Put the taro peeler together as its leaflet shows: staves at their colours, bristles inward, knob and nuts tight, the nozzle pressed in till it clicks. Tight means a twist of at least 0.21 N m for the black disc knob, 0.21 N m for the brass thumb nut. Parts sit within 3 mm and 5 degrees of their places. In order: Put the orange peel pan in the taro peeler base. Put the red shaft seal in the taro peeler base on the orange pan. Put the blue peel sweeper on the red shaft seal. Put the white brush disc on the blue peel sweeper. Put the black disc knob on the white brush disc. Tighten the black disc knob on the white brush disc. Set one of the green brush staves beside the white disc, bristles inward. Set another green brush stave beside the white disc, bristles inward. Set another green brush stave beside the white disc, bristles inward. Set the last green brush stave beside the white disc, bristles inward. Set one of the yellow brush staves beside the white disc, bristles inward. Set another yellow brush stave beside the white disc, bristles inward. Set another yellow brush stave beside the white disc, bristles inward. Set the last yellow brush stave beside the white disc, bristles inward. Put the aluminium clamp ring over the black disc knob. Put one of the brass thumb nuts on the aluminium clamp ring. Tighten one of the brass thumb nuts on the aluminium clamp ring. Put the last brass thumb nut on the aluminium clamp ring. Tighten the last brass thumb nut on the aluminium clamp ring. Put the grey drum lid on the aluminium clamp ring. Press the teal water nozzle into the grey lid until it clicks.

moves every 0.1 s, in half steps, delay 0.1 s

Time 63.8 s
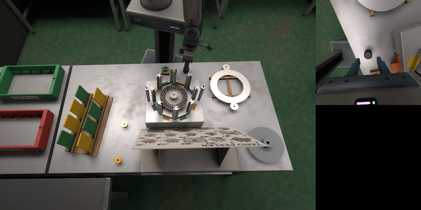C564 R532696402502600500477500403050e512551413

hold
R500530500
R503560501
R503566501
R500548500498500501500
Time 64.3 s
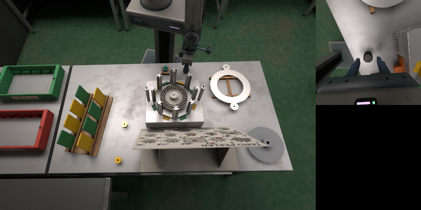C564 R533704403502600500476500403050e519556411

R496526501
hold
hold
R500500500
R500500500500500500460
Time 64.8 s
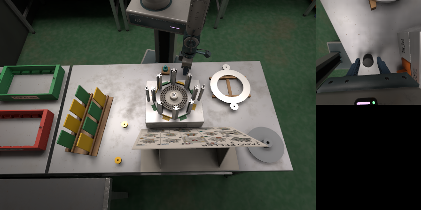C564 R532709403502600499476499403050e528562410

R500500500500500500460
R500498500500500500465
hold
R500500500
hold
hold
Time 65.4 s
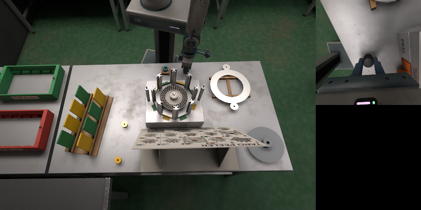C564 R533709403501600499476499403031e528562410

hold
R502462499
R503422497
R499390492500492500500
R494380485500480500500
R487378471502464499500
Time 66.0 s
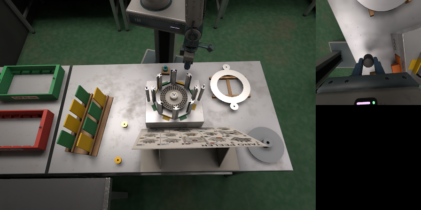C564 R533696402501600499478499402031e513551414

R480386458502448499500
R472398442502430499500
R472410429502414499500
R469426422502406499500
R469444420499404498500
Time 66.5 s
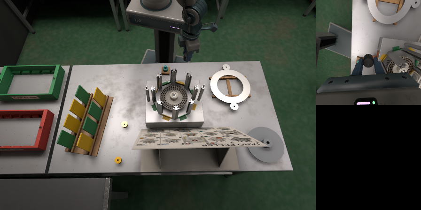C564 R527667391502600500529500404031e481541424

R470462419499404498500
R472474419500404500500
R472486419500406500500
R470498419498406501500
R470516419497404499500
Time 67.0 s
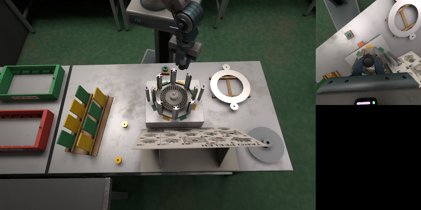C564 R517658371501600502591500459031e464550418

R474534422499408498500
R478558434500424500500
R484570450498442501500
R493562475498466501500
R499544492
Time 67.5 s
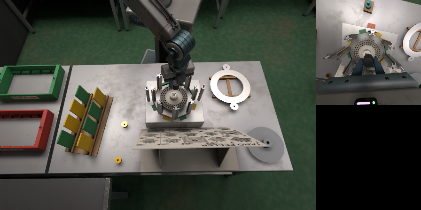C564 R510668352500600503595499530031e455569405

R502524499
hold
R500500500
hold
hold
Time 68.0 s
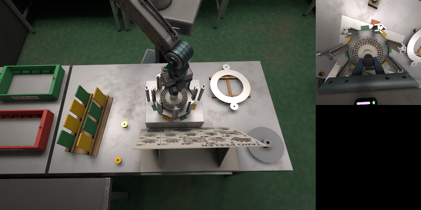C564 R509674351500600502594499535031e455572402

hold
R500500500
R497502499
R497506497
R497508499
R498510501
R498510501
R497510499
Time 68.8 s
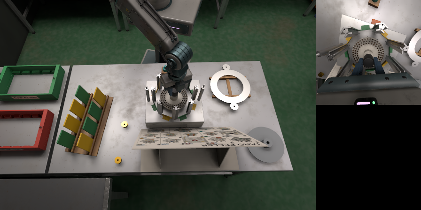C564 R509676350500600502594499535031e455573402

R497510499e494512496
R498510501
R498510501
R497506499
R498500501
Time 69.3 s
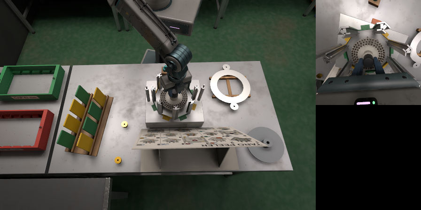C564 R509678350500600502594499535031e455575401

hold
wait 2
R497500499
hold
R497500499500522500500
R496500499500568500500
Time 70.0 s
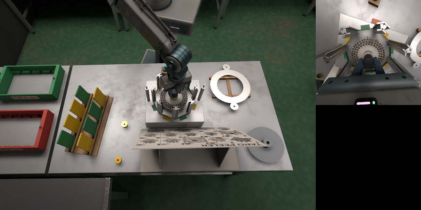C564 R509678350500600502594499535031e455575401

R496500499500608500500
R496500499500624500500
R496500499501626502500
R496500499501628502500e536472506
R496500499500628500500
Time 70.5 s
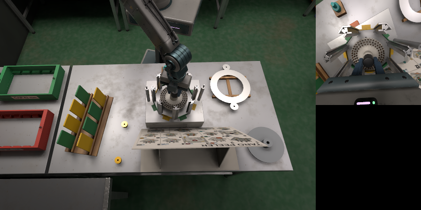C564 R510678351502600501588499452031e462568402

R496500499501626502500
R496500499501626502500
R496500501501628502500
R496500501501628502500
R498500501503626501500
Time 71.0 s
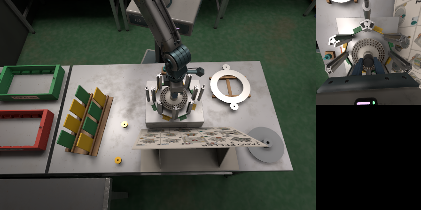C564 R513678351502600499494499400031e472561404

R498500501503626501500
R498500501502626499500
R498500501502628499500
R498500501502628499500
R500500500502628499500e540490505
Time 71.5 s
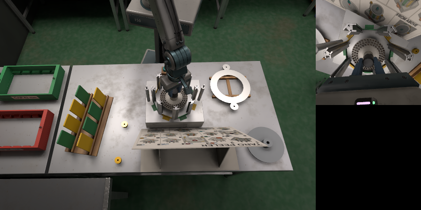C564 R513678349500600498408500462031e485556406

R500500500500626500500
R500500500500626500500
R500500500500626500500
R500500500500626500500
R500500500500626500500
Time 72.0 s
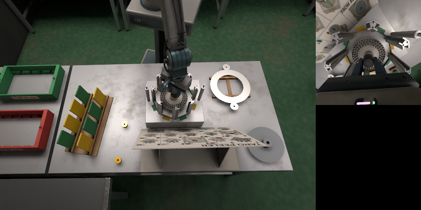C564 R511678347499600499426500567031e497554408

R497500499500626500500
R497500499500624500500
R497500497500624500500
R497500499500624500500e540506505
R497500499500626500500
